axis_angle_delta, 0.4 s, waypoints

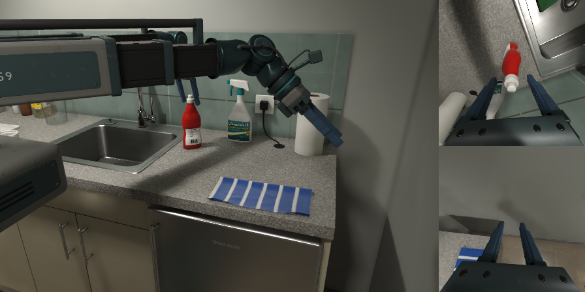R 460 -717 1182, 3 -74 -67, -100 -4 0, 34. L 908 -176 1112, 23 -10 -97, 37 93 0, 68. Camera -204 -693 1415, 87 31 -38, 33 -94 0

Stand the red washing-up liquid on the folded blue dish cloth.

right position: 0.0 0.0 0.0; rotation: -0.90 0.01 -0.44 0.1
left position: -0.1 0.0 0.0; gripper: 6.5
